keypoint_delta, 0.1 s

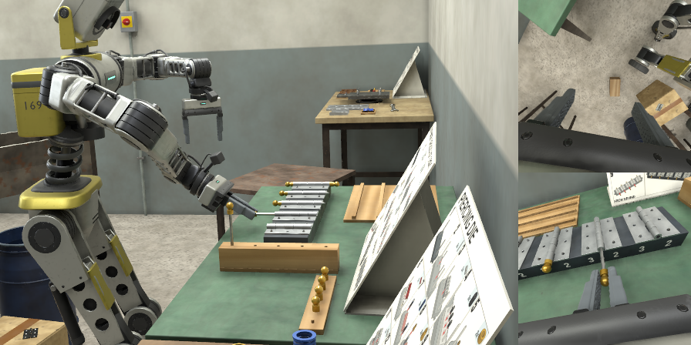R -43 467 1656, 83 53 -17, -19 -1 -98, 13. L -185 360 2128, 0 100 0, -96 0 -26, 88. Base. Camera 511, -1 22 98, 100 5 0

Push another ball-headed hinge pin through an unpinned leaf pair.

R506500499498500488503500513 L500500500490500497510500503 B500500500
